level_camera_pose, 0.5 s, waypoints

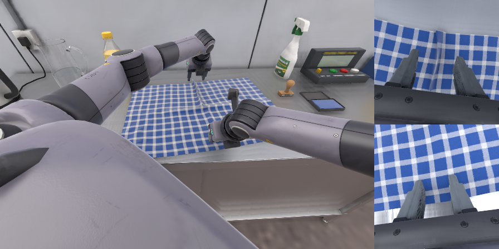R 100 374 347, -9 83 55, 99 -1 17, 40. L 41 342 692, -7 85 52, 99 0 13, 57. Head 42 43. Camera 414, 0 68 73, 100 0 0
R525594337491583555599499517040 L510586423493585552599500513057 E500500

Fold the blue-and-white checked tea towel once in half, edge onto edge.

R524598336 L510586423493585552599500513055 E500499
